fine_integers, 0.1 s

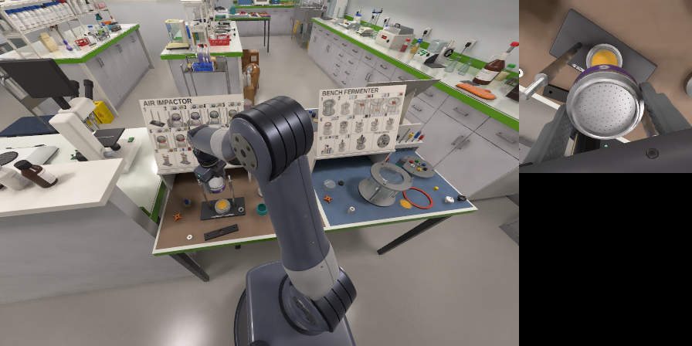R 456 273 201, 0 -1 -100, 77 -63 0, 71. Base. Head -6 49. Camera 19 146 751, 65 -7 -75, -11 -99 0
45640,27314,20078,28366,13417,-79,7113,0,0,0,-1064,8545

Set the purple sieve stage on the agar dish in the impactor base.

45596,27328,14997,28378,13427,-21,6511,0,23,0,-1064,8545
